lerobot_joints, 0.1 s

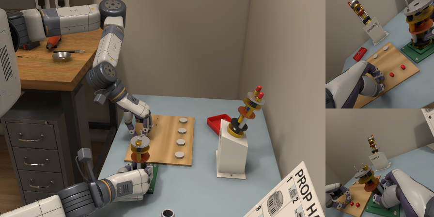R joints 21 50 -40 106 94 -16 27, 539 -107 864, 5 93 -36, 99 -1 12, 8, tips 22 30 124, 17 63 125, 6 43 72, -10 40 64, -21 39 58. L joints 92 34 -111 121 42 -74 100, 501 80 843, 2 -1 -100, -100 0 -2, 5, tips 15 -38 124, 24 -58 125, 6 -58 125, -10 -40 62, -21 -40 56. Torso joints 629. Base. Camera 677 -840 1475, -9 86 -50, 99 11 1
{"right_j1.pos": 21.1, "right_j2.pos": 49.9, "right_j3.pos": -40.2, "right_j4.pos": 106.3, "right_j5.pos": 94.3, "right_j6.pos": -16.2, "right_j7.pos": 27.0, "right_grip.pos": 8, "right_thumb_x.pos": 21.7, "right_thumb_y.pos": 30.3, "right_thumb_z.pos": 123.8, "right_index_x.pos": 17.0, "right_index_y.pos": 62.8, "right_index_z.pos": 124.9, "right_middle_x.pos": 5.8, "right_middle_y.pos": 43.4, "right_middle_z.pos": 72.1, "right_ring_x.pos": -10.1, "right_ring_y.pos": 40.0, "right_ring_z.pos": 64.5, "right_little_x.pos": -21.1, "right_little_y.pos": 38.9, "right_little_z.pos": 58.1, "left_j1.pos": 92.4, "left_j2.pos": 33.9, "left_j3.pos": -110.9, "left_j4.pos": 120.7, "left_j5.pos": 41.6, "left_j6.pos": -74.3, "left_j7.pos": 99.6, "left_grip.pos": 6, "left_thumb_x.pos": 15.2, "left_thumb_y.pos": -37.7, "left_thumb_z.pos": 124.2, "left_index_x.pos": 23.7, "left_index_y.pos": -58.4, "left_index_z.pos": 125.4, "left_middle_x.pos": 6.3, "left_middle_y.pos": -57.6, "left_middle_z.pos": 125.2, "left_ring_x.pos": -9.8, "left_ring_y.pos": -40.3, "left_ring_z.pos": 61.5, "left_little_x.pos": -20.6, "left_little_y.pos": -39.6, "left_little_z.pos": 55.9, "t1.pos": 629.4, "forward.pos": 0.0, "left.pos": 0.0, "turn_left.pos": 0.0}

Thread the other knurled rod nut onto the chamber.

{"right_j1.pos": 21.2, "right_j2.pos": 49.5, "right_j3.pos": -40.9, "right_j4.pos": 105.1, "right_j5.pos": 93.9, "right_j6.pos": -16.9, "right_j7.pos": 26.9, "right_grip.pos": 9, "right_thumb_x.pos": 14.8, "right_thumb_y.pos": 29.6, "right_thumb_z.pos": 123.9, "right_index_x.pos": 15.0, "right_index_y.pos": 63.4, "right_index_z.pos": 125.1, "right_middle_x.pos": 6.2, "right_middle_y.pos": 43.4, "right_middle_z.pos": 71.9, "right_ring_x.pos": -10.3, "right_ring_y.pos": 40.2, "right_ring_z.pos": 64.3, "right_little_x.pos": -21.0, "right_little_y.pos": 39.3, "right_little_z.pos": 57.6, "left_j1.pos": 92.3, "left_j2.pos": 33.7, "left_j3.pos": -110.9, "left_j4.pos": 120.2, "left_j5.pos": 41.7, "left_j6.pos": -74.0, "left_j7.pos": 99.4, "left_grip.pos": 0, "left_thumb_x.pos": 16.2, "left_thumb_y.pos": -50.3, "left_thumb_z.pos": 120.0, "left_index_x.pos": 22.2, "left_index_y.pos": -51.2, "left_index_z.pos": 123.0, "left_middle_x.pos": 6.1, "left_middle_y.pos": -51.7, "left_middle_z.pos": 122.9, "left_ring_x.pos": -9.9, "left_ring_y.pos": -40.3, "left_ring_z.pos": 59.4, "left_little_x.pos": -20.6, "left_little_y.pos": -39.5, "left_little_z.pos": 54.2, "t1.pos": 628.6, "forward.pos": -0.1, "left.pos": 0.0, "turn_left.pos": 0.0}
